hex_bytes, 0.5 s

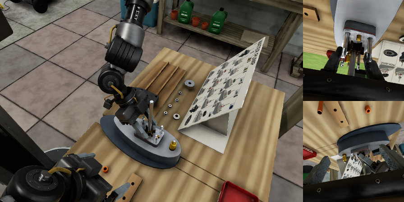R -85 476 158, 35 81 47, -80 0 60, 110. L 19 547 327, 54 78 -31, 50 0 87, 48. Base. Camera 1468, 4 77 63, 100 -5 0

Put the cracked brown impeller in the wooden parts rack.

80080080080080080000380280883B80080080091F800800800
